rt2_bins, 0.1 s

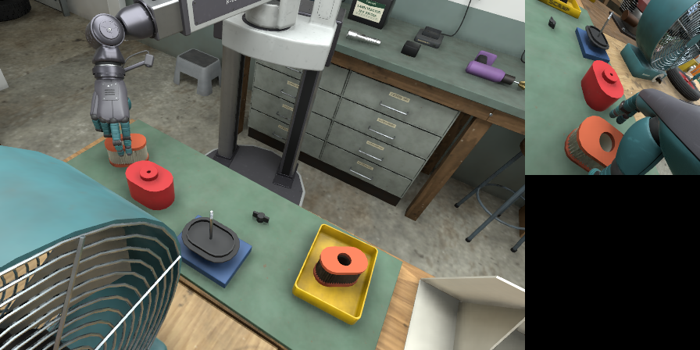R 607 -178 82, 0 0 -100, 87 49 0, 76, tips 15 2 122, 24 93 122, 7 93 123, -9 31 78, -18 32 70. Camera 1111 240 610, -70 -10 -71, -28 95 13

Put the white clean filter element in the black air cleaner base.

0 128 128 125 128 128 128 46 128 128 128 128 128 128 128 128 128 128 128 128 128 128 128
